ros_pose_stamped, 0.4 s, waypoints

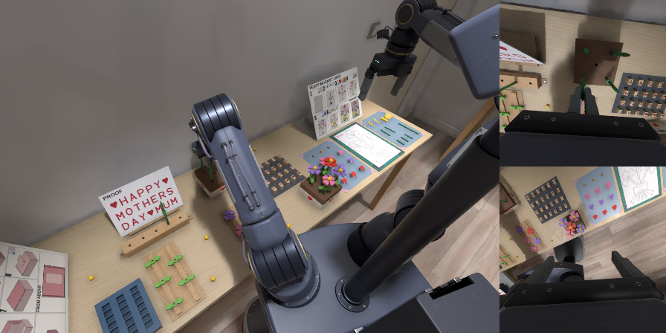R 401 -252 522, 0 0 -100, 0 -100 0, 110. L 567 267 186, 0 0 -100, 36 -93 0, 7. Base. Camera -150 361 924, 65 -24 -73, -30 -95 4
right_pose: {position: {x: 0.4014, y: -0.2516, z: 0.5217}, orientation: {x: 1.000, y: 0.000, z: -0.001, w: 0.000}}
right_gripper: {position: 0.1100}
left_pose: {position: {x: 0.5675, y: 0.2672, z: 0.1856}, orientation: {x: 0.983, y: 0.184, z: 0.002, w: 0.001}}
left_gripper: {position: 0.0067}
base: {forward: 0.0000, left: 0.0000, turn_left: 0.000}

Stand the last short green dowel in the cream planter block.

right_pose: {position: {x: 0.4017, y: -0.2517, z: 0.5216}, orientation: {x: 1.000, y: 0.000, z: -0.001, w: 0.001}}
left_pose: {position: {x: 0.5678, y: 0.2670, z: 0.1748}, orientation: {x: 0.983, y: 0.184, z: 0.002, w: 0.001}}
left_gripper: {position: 0.0000}
